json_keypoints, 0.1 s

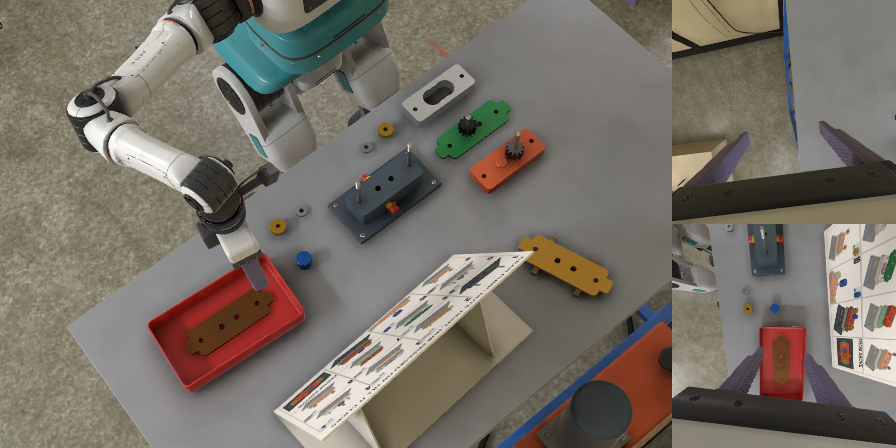R 448 -474 1098, 6 6 -100, 97 -25 4, 74. L 493 453 1059, 0 0 -100, 0 -100 0, 128. Base. Camera 1082 -727 2562, -36 24 -90, 65 76 -6
{"right": {"points": [440.7, -481.0, 1217.6, 402.3, -462.8, 1096.0, 492.8, -485.9, 1100.0]}, "left": {"points": [493.2, 452.8, 1178.8, 493.4, 378.9, 1058.8, 493.2, 526.9, 1058.9]}, "base": [0.0, 0.0, 0.000]}

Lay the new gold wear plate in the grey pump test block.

{"right": {"points": [440.4, -441.6, 1220.4, 408.1, -414.6, 1098.7, 496.0, -446.2, 1104.2]}, "left": {"points": [493.3, 452.9, 1178.7, 493.5, 379.0, 1058.7, 493.3, 527.0, 1058.7]}}
